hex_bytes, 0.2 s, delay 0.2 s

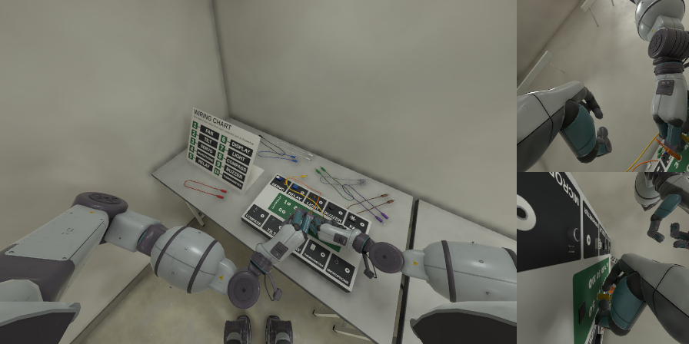R 261 684 300, 0 58 81, -99 -10 8, 9, tips 23 37 133, 26 78 136, 9 54 86. L 125 525 246, 37 34 87, -53 84 -10, 9, tips 24 -37 133, 26 -80 135, 8 -54 93. Base. Head 0 51. Camera 739, 0 78 63, 100 0 0

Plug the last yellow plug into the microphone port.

7898116D7800800800F508008008008008008008008008007BE7CC9216EE8AB7FEEAF800800800800800800800800800800800800800800
